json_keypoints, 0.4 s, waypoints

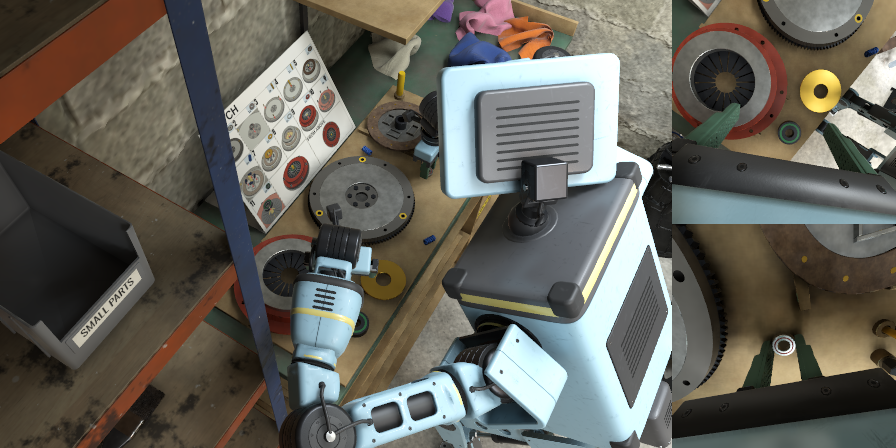R 444 -254 28, 0 0 -100, 0 -100 0, 29. L 422 190 172, 15 -30 -94, -89 -45 0, 110. Base. Camera 89 724 1237, 31 -48 -82, -84 -55 0
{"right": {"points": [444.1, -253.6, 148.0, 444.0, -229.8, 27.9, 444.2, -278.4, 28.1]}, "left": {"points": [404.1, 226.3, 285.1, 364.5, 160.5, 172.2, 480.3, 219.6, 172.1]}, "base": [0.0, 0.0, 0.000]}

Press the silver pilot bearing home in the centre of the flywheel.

{"right": {"points": [444.4, -252.7, 184.3, 444.7, -242.8, 64.3, 444.7, -262.8, 64.4]}, "left": {"points": [404.5, 225.7, 285.0, 365.0, 159.2, 172.5, 480.4, 219.1, 171.7]}, "base": [0.2, -0.5, -0.001]}
